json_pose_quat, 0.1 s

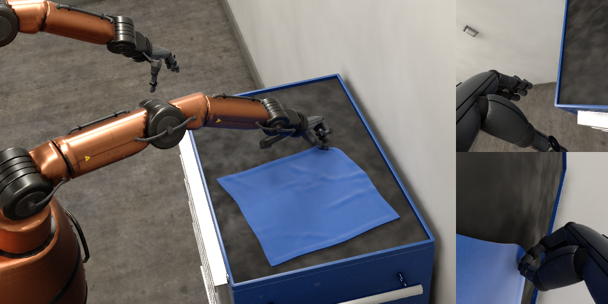R 701 -506 972, 13 -59 -80, 98 21 0, 0, tips 13 36 101, 15 44 102, 5 37 55, -9 34 50. L 585 -101 1135, 0 0 -100, -100 0 0, 81, tips 13 10 103, 18 -89 104, 3 -89 105, -11 -90 102. Camera -613 -1213 2238, 60 47 -65, 54 -83 -10
{"right": {"position": [0.701, -0.506, 0.972], "rotation": [0.247, 0.596, 0.738, -0.198], "gripper": 0.000, "thumb": [0.013, 0.036, 0.101], "index": [0.015, 0.044, 0.102], "middle": [0.005, 0.037, 0.055], "ring": [-0.009, 0.034, 0.050]}, "left": {"position": [0.585, -0.101, 1.135], "rotation": [0.000, 0.707, -0.707, 0.000], "gripper": 0.081, "thumb": [0.013, 0.010, 0.103], "index": [0.018, -0.089, 0.104], "middle": [0.003, -0.089, 0.105], "ring": [-0.011, -0.090, 0.102]}}

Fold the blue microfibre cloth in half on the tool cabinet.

{"right": {"position": [0.697, -0.506, 0.969], "rotation": [0.246, 0.596, 0.738, -0.199], "thumb": [0.014, 0.041, 0.099], "index": [0.016, 0.036, 0.099], "middle": [0.005, 0.037, 0.053], "ring": [-0.009, 0.035, 0.048]}}
